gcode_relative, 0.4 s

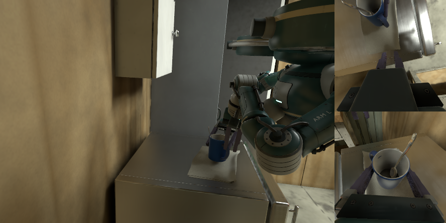R 289 -148 79, 38 76 -53, 89 -45 0, 77. L 262 12 142, 3 -34 -94, -98 17 -10, 20. Camera 369 720 422, 15 -96 -24, -98 -17 4

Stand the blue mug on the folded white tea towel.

T1 G91 G1 X0.5 Y0.0 Z-9.4 A0.0 B0.0 C0.0 S38.1
